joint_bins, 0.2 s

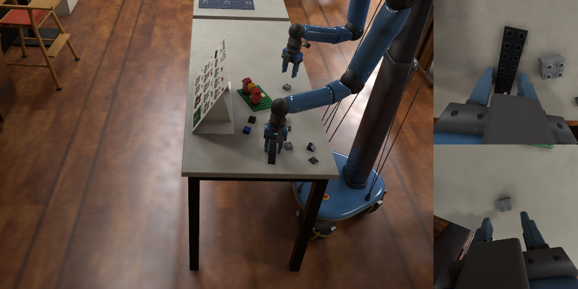R joints -17 -13 115 0 -103 -24, 343 -135 100, 0 0 -100, 65 -76 0, 52. L joints 18 10 76 0 -85 -118, 472 343 14, 0 0 -100, -99 17 0, 46. Torso joints 787. Base. Camera 777 1619 1203, -4 -74 -67, -100 2 4

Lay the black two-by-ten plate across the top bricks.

128 128 128 128 128 128 142 128 128 128 128 128 128 17 128 128 128 128
